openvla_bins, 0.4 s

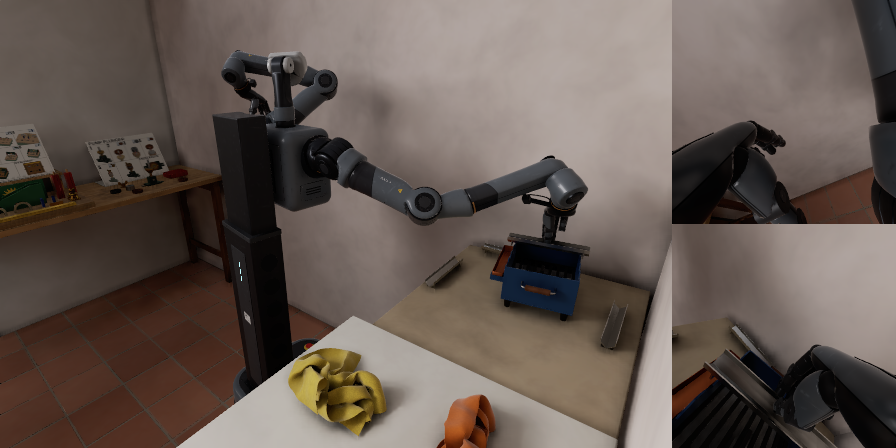R 625 44 1136, 6 91 40, 46 -38 80, 0, tips 17 40 122, 24 54 124, 6 53 124, -14 43 57. L -309 -416 1569, 3 92 38, -49 34 -80, 96, tips 17 13 122, 29 -106 123, 6 -107 125, -18 -107 121. Base. Camera 1424, -4 -93 -37

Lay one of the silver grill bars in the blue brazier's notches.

128 133 129 127 125 127 0 128 128 128 128 128 128 128 128 128 128 128 128 128 128 128 128 128 128 255 128 128 128 128 128 128 128 128 128 128 128 128 128 128 128
